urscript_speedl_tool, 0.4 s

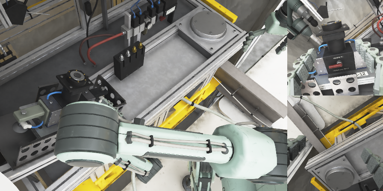R 487 660 587, 0 100 0, -100 0 4, 116. L -105 657 325, -68 0 73, 63 50 59, 87. Camera 896, 6 87 49, 100 -7 0

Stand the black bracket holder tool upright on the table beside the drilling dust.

speedl(in_tool([0.000, 0.000, 0.000, 0.00, 0.00, 0.00]), a=5) # right
rq_move(0) # right
speedl(in_tool([0.001, 0.001, 0.121, 0.00, 0.00, 0.00]), a=5) # left
rq_move(64) # left
